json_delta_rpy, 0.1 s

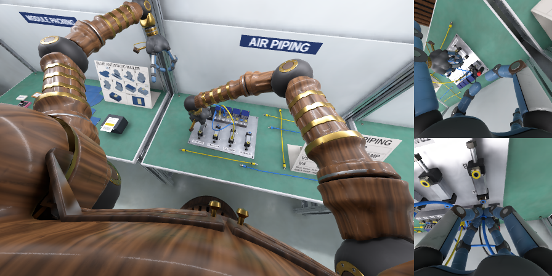R 675 198 107, 43 -5 -90, 75 58 32, 10, tips 0 -14 178, 15 1 178, 0 15 178, -13 -1 178. L 777 439 351, -17 -25 -95, -4 97 -25, 20, tips 0 20 163, 146 0 157, 0 -20 163, -146 0 158. Base. Camera 104 22 870, 49 13 -86, 25 -97 0

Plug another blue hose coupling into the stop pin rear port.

{"right": {"position": {"x": 0.0, "y": 0.4, "z": -4.0}, "rotation": {"roll": -0.1, "pitch": 0.3, "yaw": 0.0}, "grip": 0.00}}
